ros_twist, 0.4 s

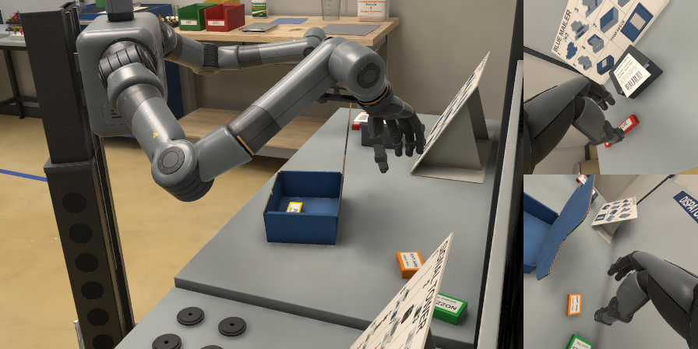R 579 -433 1049, 16 -15 -98, 68 73 0, 72, tips 17 2 123, 28 90 125, 6 91 125, -17 91 121. L 701 386 925, 14 28 -95, -89 45 0, 49, tips 17 -14 124, 26 -79 125, 6 -80 125, -16 -80 121. Base. Camera 237 -1415 1477, 8 91 -41, 99 -11 -5

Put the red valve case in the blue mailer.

right_twist: {linear: {x: 0.039, y: -0.172, z: -0.157}, angular: {x: -0.15, y: -0.16, z: 0.01}}
right_gripper: {position: 0.072}
right_thumb: {thumb_x: 0.000, thumb_y: 0.000, thumb_z: 0.000}
right_index: {index_x: 0.000, index_y: 0.000, index_z: 0.000}
right_middle: {middle_x: 0.000, middle_y: 0.000, middle_z: 0.000}
right_ring: {ring_x: 0.000, ring_y: 0.000, ring_z: 0.000}
left_twist: {linear: {x: 0.105, y: 0.111, z: -0.061}, angular: {x: 0.03, y: -0.02, z: 0.00}}
left_gripper: {position: 0.049}
left_thumb: {thumb_x: 0.000, thumb_y: 0.000, thumb_z: 0.000}
left_index: {index_x: 0.000, index_y: 0.000, index_z: 0.000}
left_middle: {middle_x: 0.000, middle_y: 0.000, middle_z: 0.000}
left_ring: {ring_x: 0.000, ring_y: 0.000, ring_z: 0.000}
cmd_vel: {linear: {x: 0.000, y: 0.000}, angular: {z: 0.000}}
